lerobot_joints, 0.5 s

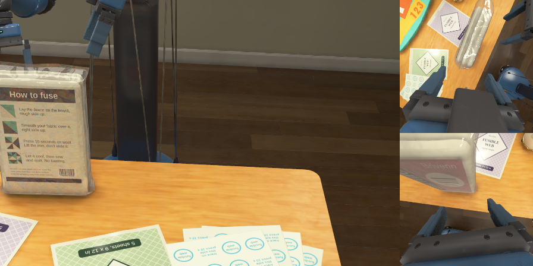R joints 5 30 94 12 -99 164, 670 -221 1146, 43 17 -88, 28 -96 -5, 94. L joints -13 60 62 18 -103 -59, 740 -2 1286, 24 -36 -90, -96 -23 -16, 94. Torso joints 830. Camera 1923 218 1867, -83 2 -56, -2 100 5
{"right_j1.pos": 5.2, "right_j2.pos": 29.5, "right_j3.pos": 94.4, "right_j4.pos": 12.5, "right_j5.pos": -98.6, "right_j6.pos": 163.6, "right_grip.pos": 100, "left_j1.pos": -12.7, "left_j2.pos": 60.4, "left_j3.pos": 62.1, "left_j4.pos": 18.1, "left_j5.pos": -102.5, "left_j6.pos": -58.8, "left_grip.pos": 100, "t1.pos": 830.3}

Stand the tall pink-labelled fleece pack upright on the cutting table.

{"done": true}
